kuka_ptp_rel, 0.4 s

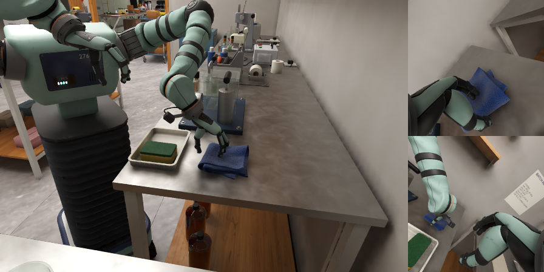R joints 128 59 -87 115 -120 57 -129, 504 15 256, 19 21 -96, 81 53 27, 52, tips 13 7 105, 18 72 105, 4 71 106. L joints 120 54 -122 100 95 -78 141, 590 230 33, 0 0 -100, -73 -68 0, 47, tips 13 -10 104, 18 -69 106, 3 -69 105. Torso joints 186. Camera 1082 -151 427, -71 52 -48, 58 82 3

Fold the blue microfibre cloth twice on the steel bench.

R: GRIP(52.6)
L: PTP_REL {A1 2.83, A2 1.02, A3 0.71, A4 0.53, A5 3.40, A6 -2.06, A7 -1.48}
L: GRIP(47.1)
L: SET_thumb({thumb_x -0.1, thumb_y -0.4, thumb_z 1.1})
